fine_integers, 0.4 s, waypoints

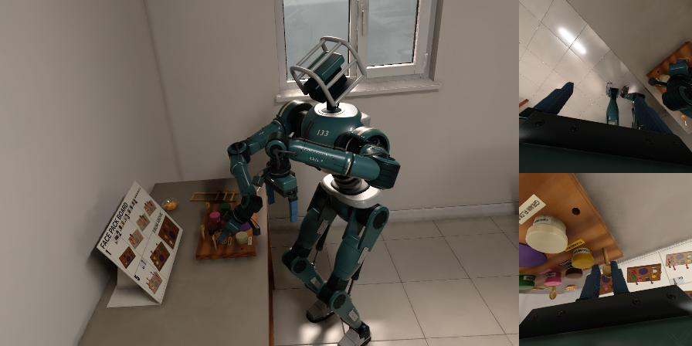R 552 -15 94, 45 -45 -77, 73 68 3, 20. L 469 299 351, 0 0 -100, 0 -100 0, 110. Base. Camera 990 1153 1017, -42 -78 -47, -85 51 -9
55214,-1532,9376,9930,22660,-3258,1954,46948,29932,35081,31415,0,-6,11000,0,0,0

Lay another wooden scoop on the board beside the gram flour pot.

55097,-8136,13462,12199,20930,56,1954,46950,29917,35088,31417,1,-3,11000,7,13,0
